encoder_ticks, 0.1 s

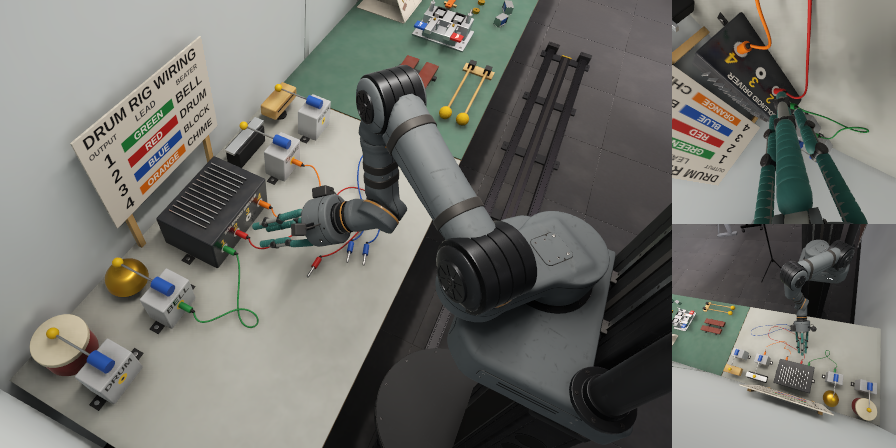R joints -50 87 70 129 -20 -80 96, 586 36 90, 79 20 -58, -56 -15 -81, 34. Torso joints 830. Base. Camera 223 520 980, 22 -53 -82, -89 -46 7
1479,3033,2841,3520,1820,1139,3144,34,830,0,0,2048

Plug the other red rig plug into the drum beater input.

1602,3018,2840,3516,1600,1209,3080,34,830,0,0,2048
